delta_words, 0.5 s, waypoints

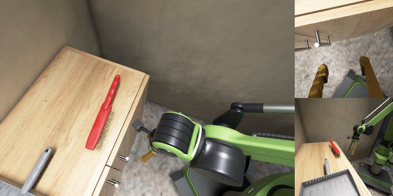R 53 589 90, -13 99 4, 33 0 94, 66. Camera 1384, 8 90 44, 100 -9 0

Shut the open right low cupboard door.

done
